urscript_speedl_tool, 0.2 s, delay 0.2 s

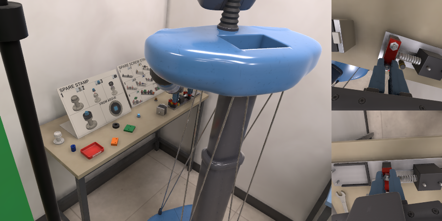R 249 863 1664, 0 100 0, -53 0 -85, 13. L 133 863 1527, -1 100 -1, 55 1 83, 13. Base. Camera 1782, 4 53 85, 100 -8 0

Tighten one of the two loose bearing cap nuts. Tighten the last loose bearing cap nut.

speedl(in_tool([0.000, -0.001, -0.005, 0.01, -0.01, 0.01]), a=5) # right
rq_move(255) # right
speedl(in_tool([0.000, 0.000, 0.000, 0.00, 0.00, 0.00]), a=5) # left
rq_move(255) # left
set_base([0.000, 0.000, 0.00])
